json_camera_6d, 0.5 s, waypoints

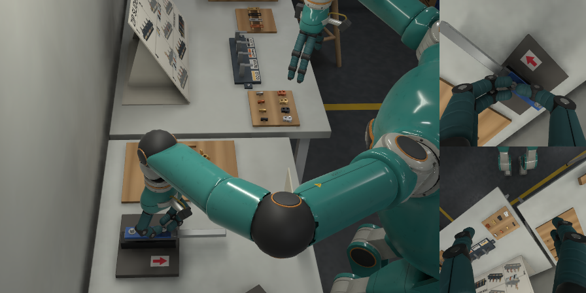R 209 -208 1277, -3 72 69, -47 60 -65, 126, tips 0 -75 146, 12 74 147, -12 74 147. L -118 174 1127, -3 72 69, -75 44 -49, 4, tips 0 13 130, 12 -9 131, -12 -8 131. Camera 971, 3 -72 -69
{"right": {"position": [0.209, -0.208, 1.277], "rotation": [0.884, 0.344, -0.317, -0.467, 0.603, -0.647], "gripper": 0.126, "thumb": [0.000, -0.075, 0.146], "index": [0.012, 0.074, 0.147], "middle": [-0.012, 0.074, 0.147]}, "left": {"position": [-0.118, 0.174, 1.127], "rotation": [0.657, 0.538, -0.528, -0.753, 0.439, -0.490], "gripper": 0.004, "thumb": [0.000, 0.013, 0.130], "index": [0.012, -0.009, 0.131], "middle": [-0.012, -0.008, 0.131]}}

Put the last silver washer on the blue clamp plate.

{"right": {"position": [0.210, -0.208, 1.277], "rotation": [0.884, 0.344, -0.317, -0.467, 0.603, -0.647], "gripper": 0.126, "thumb": [0.000, -0.075, 0.146], "index": [0.012, 0.074, 0.147], "middle": [-0.012, 0.074, 0.147]}, "left": {"position": [-0.118, 0.176, 1.129], "rotation": [0.657, 0.538, -0.528, -0.753, 0.439, -0.490], "gripper": 0.000, "thumb": [0.000, 0.010, 0.129], "index": [0.012, -0.006, 0.129], "middle": [-0.012, -0.005, 0.129]}}
